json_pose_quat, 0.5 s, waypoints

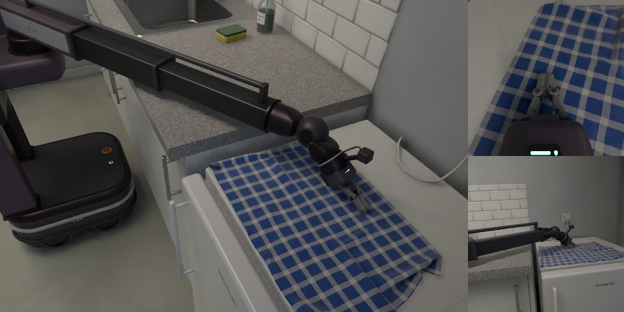R 650 -1101 863, 27 -77 -58, -94 -33 1, 0. Camera 152 -1450 1473, 34 67 -66, 90 -43 3
{"arm": {"position": [0.650, -1.101, 0.863], "rotation": [0.266, 0.727, -0.512, 0.372], "gripper": 0.000}}

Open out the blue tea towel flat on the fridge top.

{"arm": {"position": [0.651, -1.102, 0.940], "rotation": [0.264, 0.729, -0.513, 0.369]}}
